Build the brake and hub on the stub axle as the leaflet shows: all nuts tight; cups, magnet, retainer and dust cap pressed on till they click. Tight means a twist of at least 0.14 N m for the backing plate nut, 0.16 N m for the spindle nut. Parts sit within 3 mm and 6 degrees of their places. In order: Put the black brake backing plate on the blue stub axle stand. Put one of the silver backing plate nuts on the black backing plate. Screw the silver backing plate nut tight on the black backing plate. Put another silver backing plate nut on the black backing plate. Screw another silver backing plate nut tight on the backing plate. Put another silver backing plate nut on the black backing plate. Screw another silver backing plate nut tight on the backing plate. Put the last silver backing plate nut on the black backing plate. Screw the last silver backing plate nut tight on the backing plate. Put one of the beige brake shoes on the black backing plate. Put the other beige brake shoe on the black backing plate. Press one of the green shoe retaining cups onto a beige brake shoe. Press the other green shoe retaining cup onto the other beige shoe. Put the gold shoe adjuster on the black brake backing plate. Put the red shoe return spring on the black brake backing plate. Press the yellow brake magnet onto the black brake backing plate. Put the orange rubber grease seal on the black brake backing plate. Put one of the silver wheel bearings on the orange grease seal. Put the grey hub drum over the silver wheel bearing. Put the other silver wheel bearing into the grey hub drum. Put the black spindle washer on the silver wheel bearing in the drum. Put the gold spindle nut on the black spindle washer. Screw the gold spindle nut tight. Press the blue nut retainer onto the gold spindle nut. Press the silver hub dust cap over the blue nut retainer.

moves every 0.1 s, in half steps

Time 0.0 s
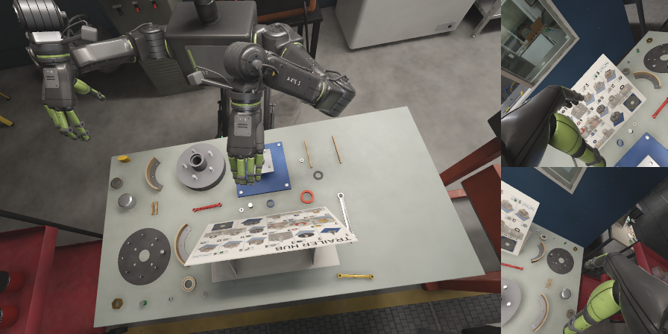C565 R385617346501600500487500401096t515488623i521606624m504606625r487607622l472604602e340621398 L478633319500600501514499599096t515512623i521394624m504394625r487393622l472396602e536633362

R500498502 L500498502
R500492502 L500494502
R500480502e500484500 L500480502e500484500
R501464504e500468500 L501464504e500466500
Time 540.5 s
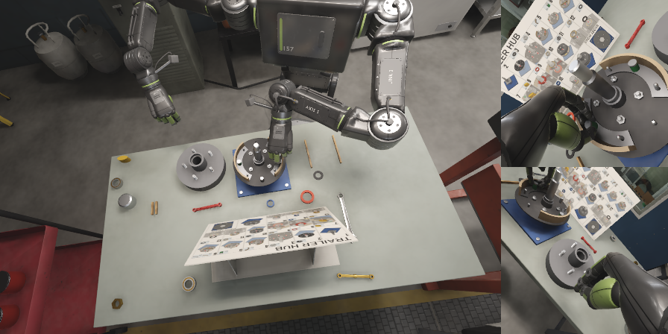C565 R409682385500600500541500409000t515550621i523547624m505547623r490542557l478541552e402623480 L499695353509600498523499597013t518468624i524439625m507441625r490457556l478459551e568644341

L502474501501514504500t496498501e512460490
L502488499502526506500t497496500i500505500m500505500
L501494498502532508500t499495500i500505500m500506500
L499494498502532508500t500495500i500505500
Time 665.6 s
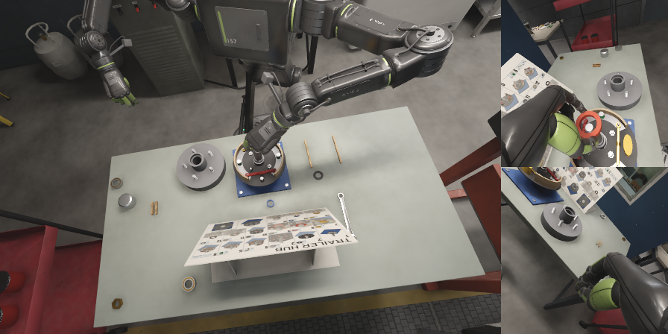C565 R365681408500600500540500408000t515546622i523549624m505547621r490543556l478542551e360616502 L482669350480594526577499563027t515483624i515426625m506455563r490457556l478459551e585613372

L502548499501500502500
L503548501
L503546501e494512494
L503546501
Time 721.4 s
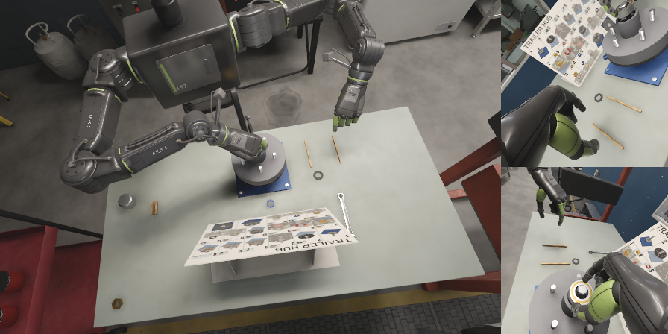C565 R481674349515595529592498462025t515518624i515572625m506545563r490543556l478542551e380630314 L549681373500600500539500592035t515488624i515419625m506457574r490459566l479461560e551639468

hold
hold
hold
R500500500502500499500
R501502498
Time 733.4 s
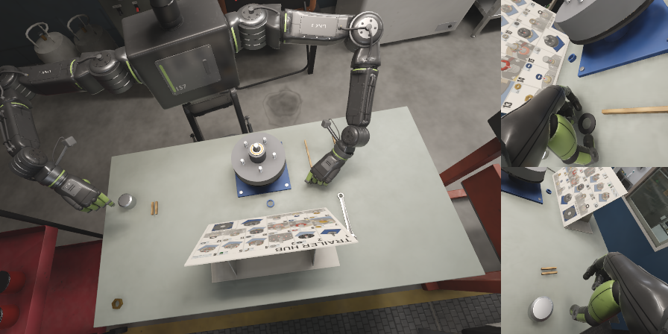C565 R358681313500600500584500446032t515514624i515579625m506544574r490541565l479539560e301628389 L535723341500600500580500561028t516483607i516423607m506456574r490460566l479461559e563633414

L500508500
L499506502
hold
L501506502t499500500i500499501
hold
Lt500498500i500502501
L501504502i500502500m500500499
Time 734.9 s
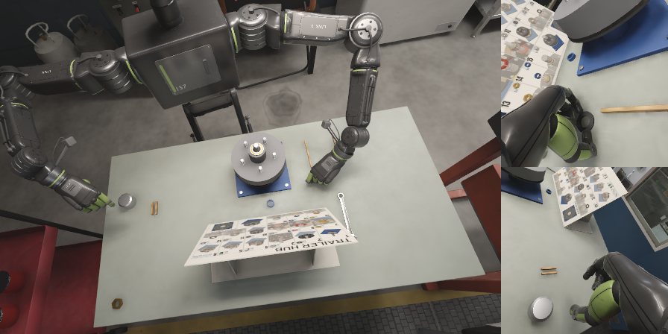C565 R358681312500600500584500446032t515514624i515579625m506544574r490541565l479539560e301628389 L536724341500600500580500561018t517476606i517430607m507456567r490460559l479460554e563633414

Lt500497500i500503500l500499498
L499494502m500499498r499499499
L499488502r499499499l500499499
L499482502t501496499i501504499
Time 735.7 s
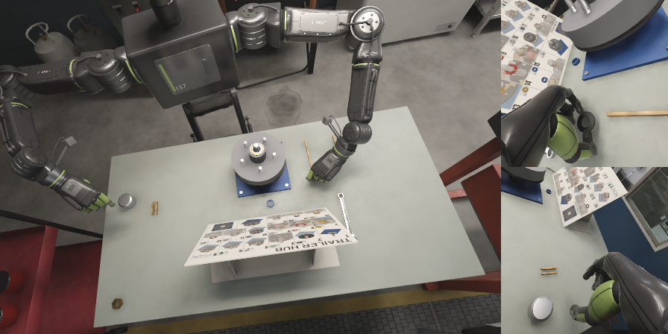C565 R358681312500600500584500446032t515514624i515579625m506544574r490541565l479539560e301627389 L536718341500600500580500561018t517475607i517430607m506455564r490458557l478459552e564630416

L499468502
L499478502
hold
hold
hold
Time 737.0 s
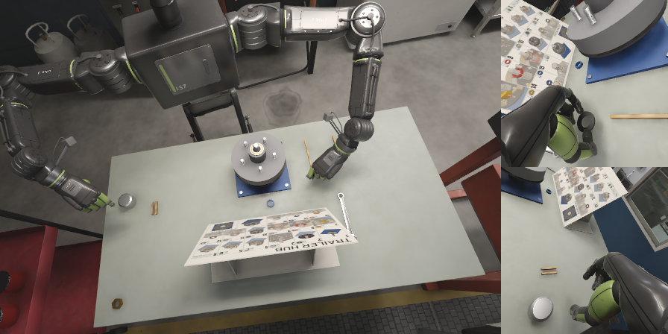C565 R359681312500600500584500446032t515514624i515579625m506544574r490541565l479539560e301628389 L535712341500600500580500561018t517475607i517430607m506455564r490458557l478459552e564628418

L457414510500514500500t500493498
L439404515500522500500m500500499
L429400514502528501500r500500499e499470498
L424402515502528501500e497466489
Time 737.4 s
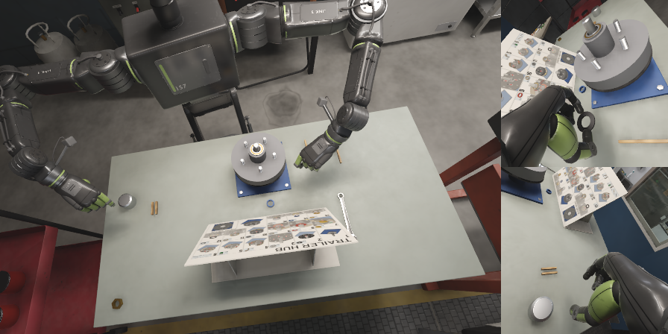C565 R358681313500600500584500446032t515514624i515579625m506544574r490541565l479539560e301627389 L523692343500600500588500548018t517475607i518430607m507455563r490457556l478458551e564623421

L420408516502528501500e496468480
L413416518502528501500e491468466
L407426518502528501500e489462459
L400438520502528501500
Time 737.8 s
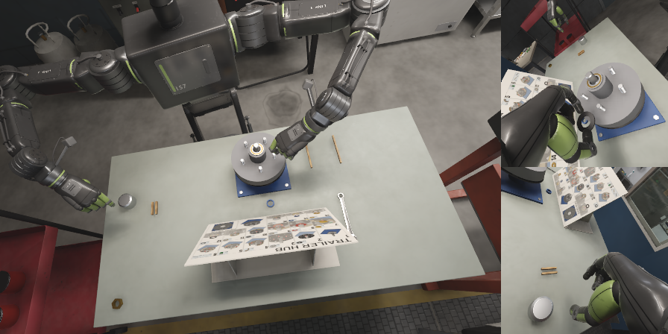C565 R358681312500600500584500446032t515514624i515579625m506544574r490541565l479539560e301628389 L504674346500600501596500529018t517475607i518430607m507455563r490457556l478458551e563615415

L398456519501526502500
L402474519501522502500
L426498515502512501500
L453512511
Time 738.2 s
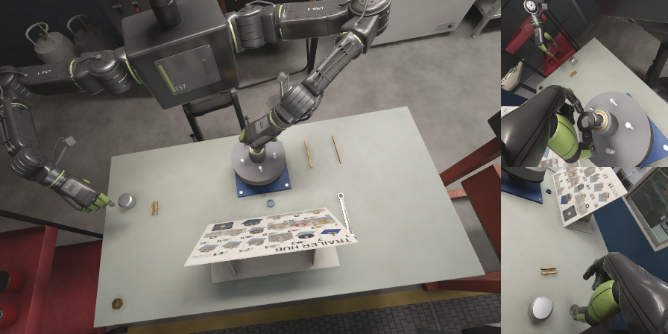C565 R358681312500600500584500446032t515514624i515579625m506544574r490541565l479539560e301628389 L484668349500600502599500514018t517475607i518430608m507455563r490457556l478458551e559610403

L479512506499500502500
hold
hold
hold
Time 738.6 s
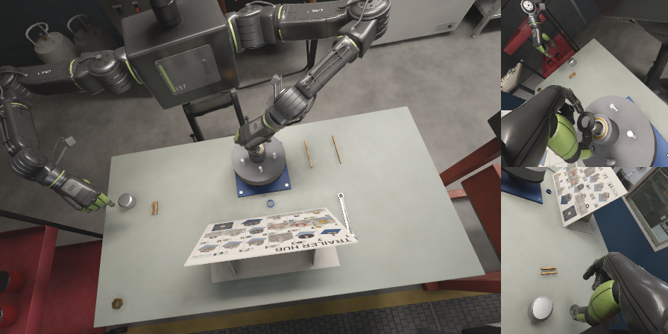C565 R358681312500600500584500446032t515514624i515579625m506544574r490541565l479539560e301628389 L481670349500600502599500513018t517475607i518430608m507455563r490457556l478458551e558610401

hold
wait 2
L502500501
hold
hold
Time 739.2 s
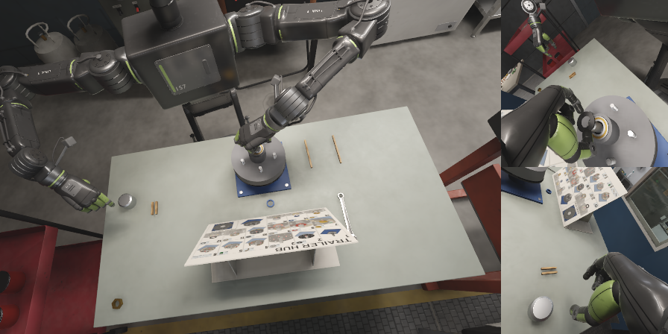C565 R358681312500600500584500446032t515514624i515579625m506544574r490541565l479539560e301628389 L481670349499600502599500514018t517475607i518430608m507455563r490457556l478458551e558610401

hold
L503510505504500501500e499498498
L505520506506500502500
L503518503
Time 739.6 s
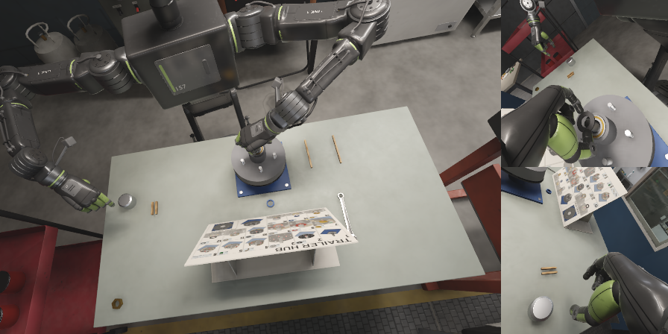C565 R358681312500600500584500446032t515514624i515579625m506544574r490541565l479539560e301628389 L482673350499600505599501514018t517475607i518430608m507455563r490457556l478458551e558611400

L503512503
L501508502
L501508502
hold
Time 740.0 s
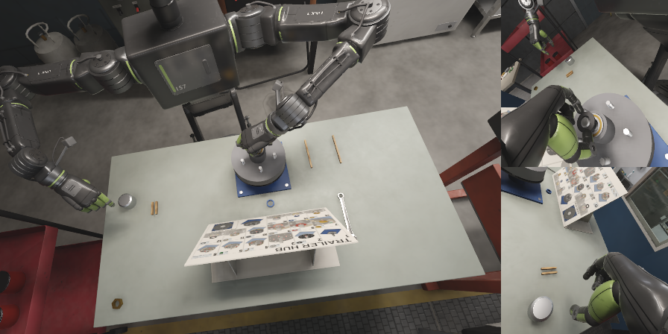C565 R358681312500600500584500446032t515514624i515579625m506544574r490541565l479539560e301628389 L482675349499600505599501514018t517475607i518430608m507455563r490457556l478458551e558612400

hold
hold
L501508502
L501518502
L501518502
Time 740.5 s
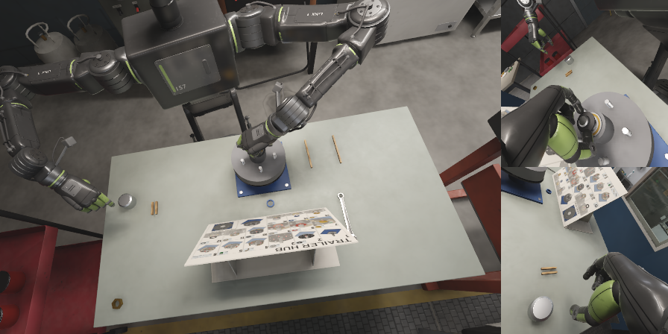C565 R358681312500600500584500446032t515514624i515579625m506544574r490541565l479539560e301628389 L482678350499600505599501514018t517475607i518430608m507455563r490457556l478458551e558613399

L501514502
L501512502
L501512502
hold
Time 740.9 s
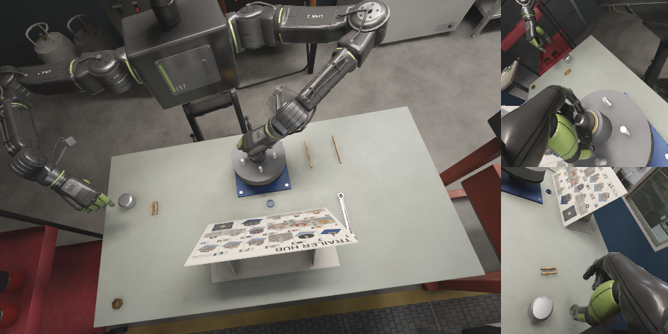C565 R358681312500600500584500446032t515514624i515579625m506544574r490541565l479539560e301628389 L482681349499600505599501514018t517475607i518430608m507455563r490457556l478458551e558614399

hold
hold
R503490478500502500500t500504500i501497500 Lt500497499i500503499
R502486451500508500500t500508500i501492500m500500498r500500498l500501498 L501498502t500500499i500501500
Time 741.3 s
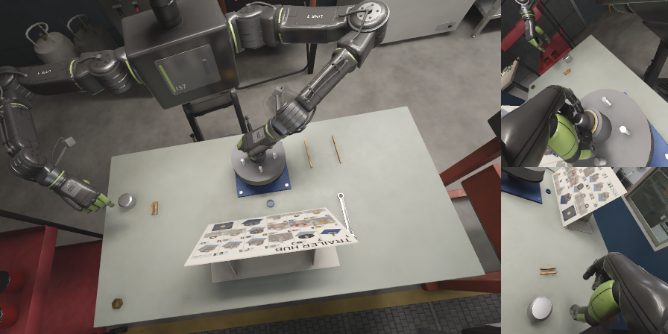C565 R358680311500600500584500446031t515515624i515578625m506544574r490541565l479539560e301628387 L482681350499600505599501514018t517475607i517430608m507455563r490457556l478458551e558614399

R505502422498524499500t499500500i500500501m500500501r500500501l500501500 L499496502t500502500i500498500
R505522401499542498500m500500501 L499492502t500505501i500495500
R505534393499550498500t500496500l500500501 L501476502t499507501i499493500m500501503r500501502l500501501
R505538393498550499500i500501499 L501462502t499505500m500501506r500503503l501502505e498480506
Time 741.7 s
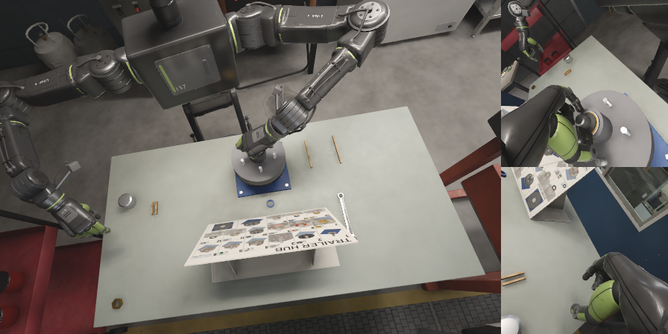C565 R359684290501600500567500426030t515516624i515578626m506544574r490541566l478540560e304628372 L482679349499600505599501514025t516480607i517426608m507456564r490457556l478458551e558614399

R505538393498550499500 L501454502i499498500m500501507r500502506l500501503
R505538393496552499500 L505454506m500500506r500501504l501501505
R505540395496552499500 L520454510m500500505l501501504
R505540395498552501500e552514409 L541456517500498500500r500500502
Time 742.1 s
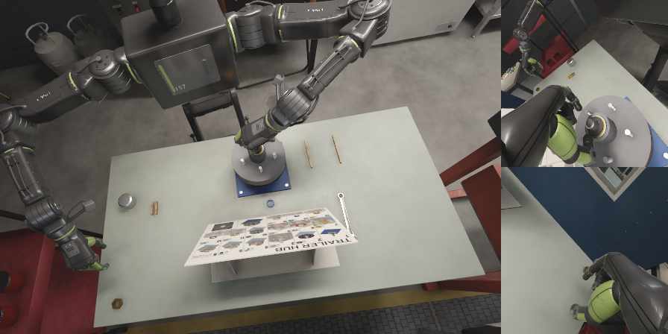C565 R360693267501600500535499406030t515515624i515578625m506544575r490541566l478539560e311630353 L483669350499600505599501514027t516482607i516424608m507457572r490460562l479460557e559610403

R505540395498552501500e564514406 L576474525500478500500r500500502l500500502
R507538395496550501500e570518413 L605496534498456499500r500500502l500500502
R506542404498548501500 L617512542498446499500r500500502
R505542416498542501500 L617518542498442499500r500500502
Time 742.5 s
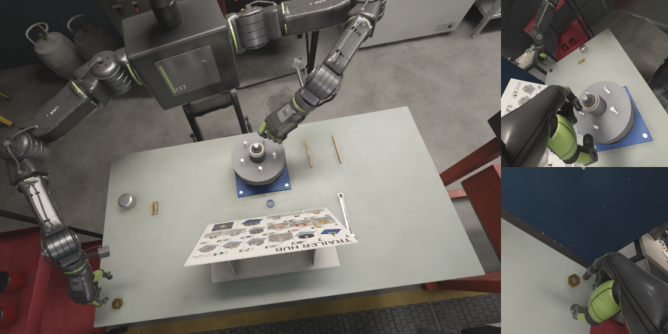C565 R362703244500600499498499400030t515515624i515578625m506544575r490541566l478539560e327634334 L503667356498600503592501539027t516482607i516424608m507457574r490460564l479461560e564619428

R501542440498526501500 L616520539499442498500
R498540464 L614522539499442496500
R496524484 L612520538499442496500
R497508497 L612520538499442498500e463556589
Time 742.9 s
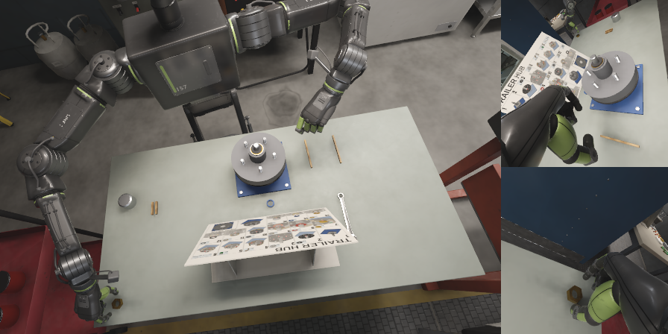C565 R362710234500600499487499401030t515515624i515578625m506544575r490541566l478539560e337639327 L527672365498600501567501574027t516482607i516424608m507457574r490460566l479461560e559633454

L606524536499446498500e463548568
L595528531499454496500e468534549
L571534521501472496500e480520532
L542534513
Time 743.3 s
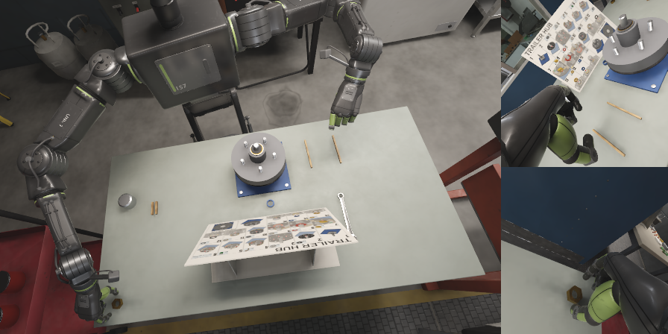C565 R362710234499600498487498401030t515515624i515578625m506544575r490541566l478539560e337639327 L547678371499600500539501592027t516482607i516424608m507457574r490460566l479461560e552642466

L519522506
hold
hold
hold
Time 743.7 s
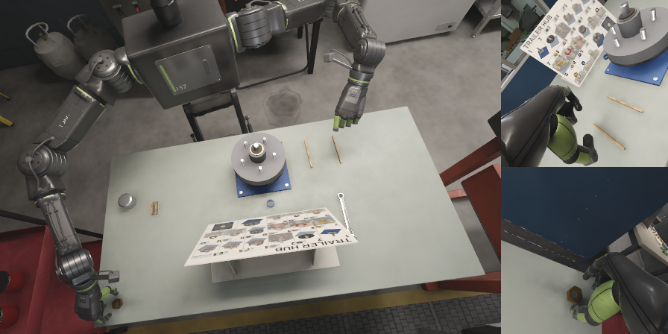C565 R362710234499600498487498401030t515515624i515578625m506544575r490541566l478539560e337639327 L550681372500600500539500592027t516482607i516424608m507457574r490460566l479461560e551642467

hold
hold
L498496501
hold
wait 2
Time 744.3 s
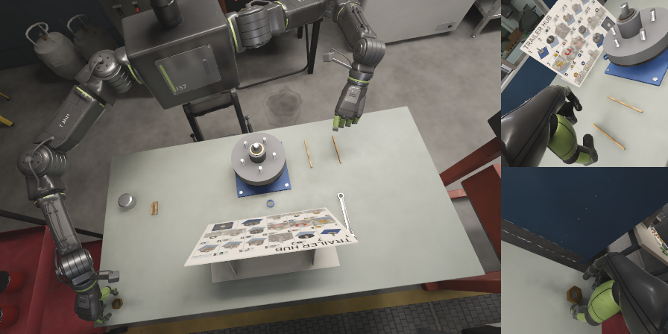C565 R362710234499600498487498401030t515515624i515578625m506544575r490541566l478539560e337639327 L550681372500600500539500592027t516482607i516424608m507457574r490460566l479461560e551642467

R496508501500492500500
R494520500500484500500
R493526502
R498522501499496498500
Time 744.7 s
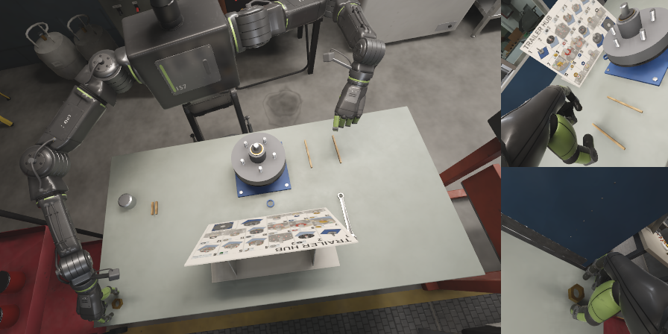C565 R361714234500600498494498400030t515515624i515578625m506544575r490541566l478539560e337641327 L550681372500600500539500592027t516482607i516424608m507457574r490460566l479461560e551642467

R499516502
R501512502
R499508502
R499508502
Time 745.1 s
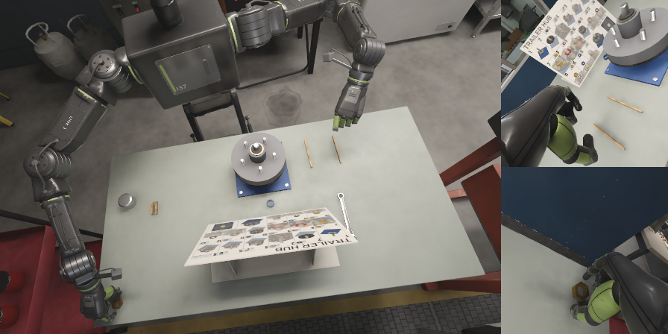C565 R361718234500600498494498400030t515515624i515578625m506544575r490541566l478539560e338643327 L550681372500600500539500592027t516482607i516424608m507457574r490460566l479461560e551642467

hold
hold
R499502502
hold
Rt500505500i499496500
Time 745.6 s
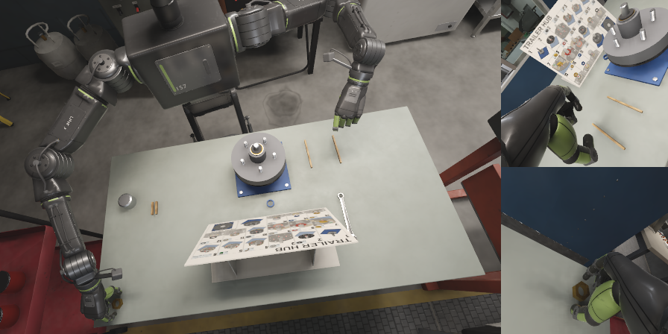C565 R361718234501600498494498400030t515515624i515578625m506544575r490541566l478539560e338643327 L550681372500600500539500592027t516482607i516424608m507457574r490460566l479461560e551642467

R498498499500498500500
R498496499499496502500i500496500
Rt500505500i500496500
Rt500504500i500496500
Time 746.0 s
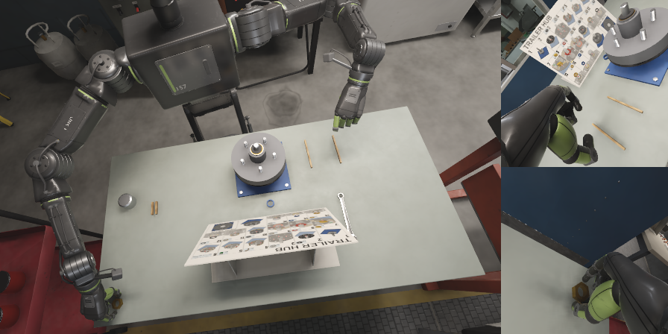C565 R361718234500600498496498400022t515521624i515573625m506544574r490541566l478539560e339643327 L550681372500600500539500592027t516482607i516424608m507457574r490460566l479461560e551642466

Rt500504500i500496500
R499496502t500504500i500496500
Rt500504500i500496500
Rt500504500i500496500
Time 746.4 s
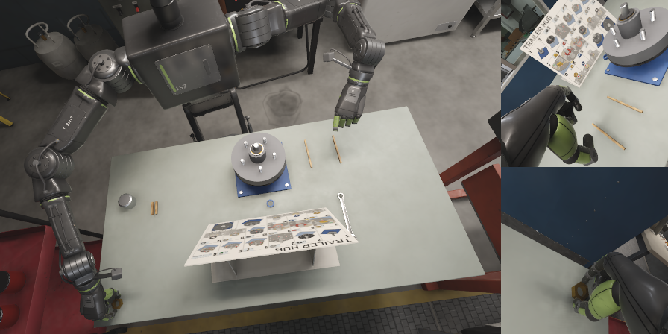C565 R361718234500600498496498400015t515526624i515569625m506543574r490541566l478539560e338643327 L550681372500600500539500592027t516482607i516424608m507457574r490460566l479461560e551642467

Rt500504500i500496500
Rt500502500i500498500
Rt501507498i501494498m500500498r500500498l501500498
Rt501512497i502489497m500500497r500500497
Rt501512497i502488497m500500497l501500497
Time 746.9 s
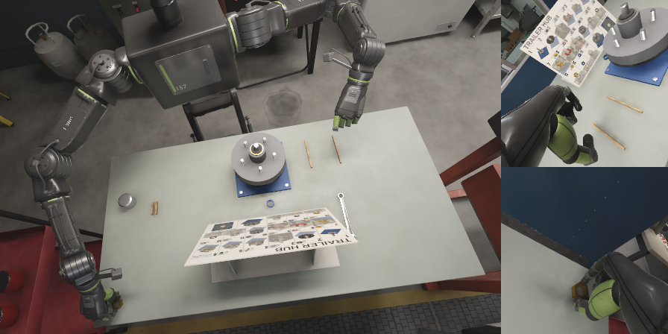C565 R361718234500600498496498400013t515527624i516567625m506544572r490541564l479539558e338643327 L550681372500600500539500592027t516482607i516424608m507457574r490460566l479461560e551642467

Rt501512497m500500497r500500497
Rm500500497r500500497l501500498
Rm500500497r500500497l500500498
Rt501512497i501488497m500500497r500500497l500500498
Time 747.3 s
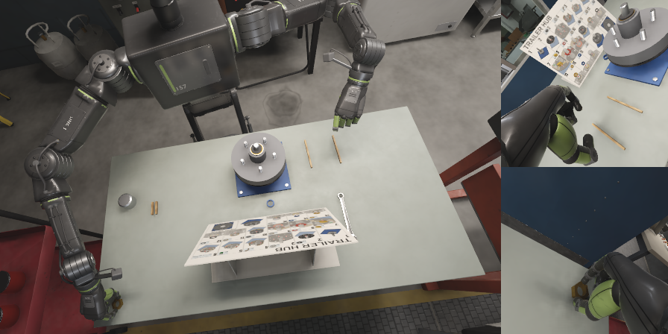C565 R361718234500600498496498400013t515527624i516567625m506544568r490540561l479540555e338643327 L550681372500600500539500592027t516482607i516424608m507457574r490460566l479461560e551642467

hold
Rm500500497r500501497l500501498
hold
Rm500500497r500501498l500501498
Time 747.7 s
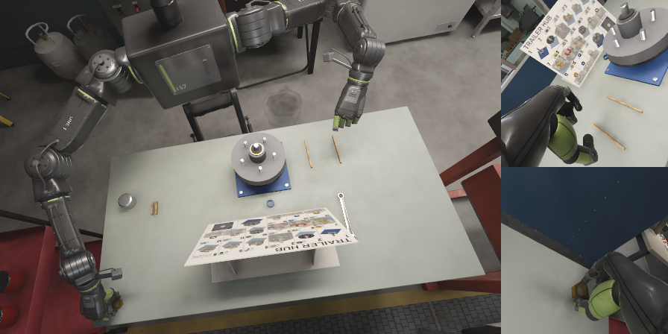C565 R361718234500600498496498400013t515527624i515567625m506544565r490541558l479541553e338643327 L550681372500600500539500592027t516482607i516424608m507457574r490460566l479461560e551642467

hold
R499496502m500501498r500501498l500501498
R499492502
R499486502
R499482502
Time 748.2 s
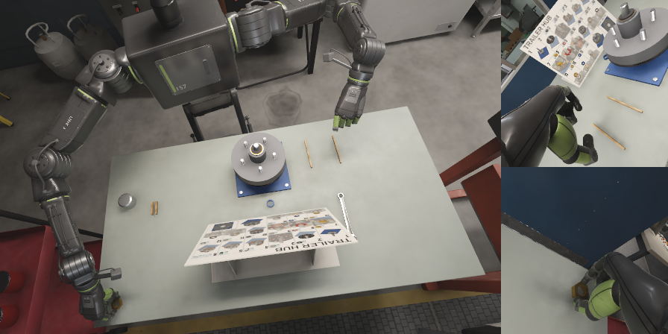C565 R361716234500600498496498400013t515527624i515567625m506545563r490542556l478542551e338642327 L550681372500600500539500592027t516482607i516424608m507457574r490460566l479461560e551642467

R499478502
R498474501
R498470501
R499468502
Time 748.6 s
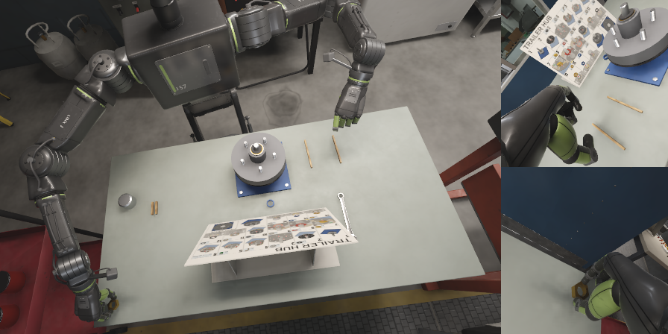C565 R361712234500600498496498400013t515527624i515567625m506545563r490542556l478542551e336640328 L550681372500600500539500592027t516482607i516424608m507457574r490460566l479461560e551642467

R499468502
R499478502
hold
R499498502
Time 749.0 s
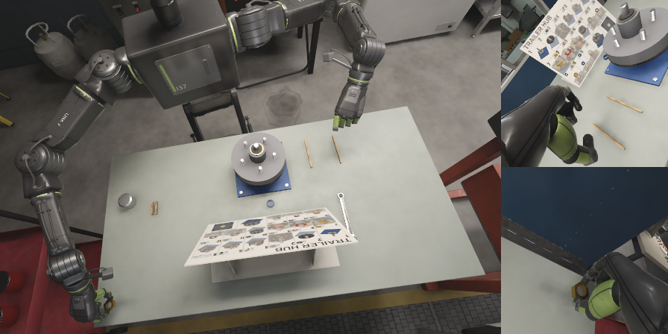C565 R361708234500600498496498400013t515527624i515567625m506545563r490542556l478542551e335639328 L550681372500600500539500592027t516482607i516424608m507457574r490460566l479461560e551642467

hold
R503494505t501515496i502486496r499501500
R514476517500496500500t502523493i503478493l500500501e488484507
R532456533500490500500t503524492i504476492e478472512
R557452555500470500500t502525492
